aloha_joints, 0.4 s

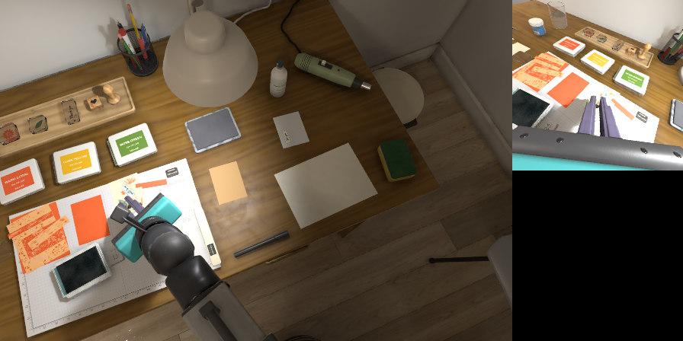R joints -63 78 85 11 -32 165, 385 710 68, 24 69 -69, 94 -33 0, 9. Torso joints 606. Camera 295 370 900, 31 12 -94, 38 -92 1
[-1.096, 1.363, 0.085, 0.184, -0.561, 2.888, 0.07, 0.606]

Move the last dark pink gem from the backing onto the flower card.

[-1.106, 1.346, 0.086, 0.191, -0.545, 2.881, 0.05, 0.606]
